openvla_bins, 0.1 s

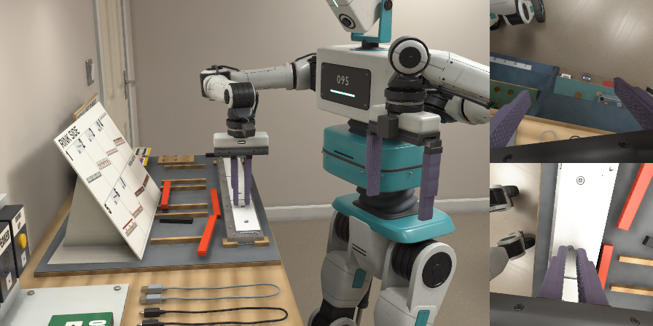R -8 90 1381, 1 96 28, -100 3 -8, 16. L 276 67 1006, 1 96 28, 44 25 -86, 128. Base. Camera 531, -1 -96 -28

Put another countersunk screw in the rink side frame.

121 121 141 128 128 128 38 128 128 128 128 128 128 255 128 128 128
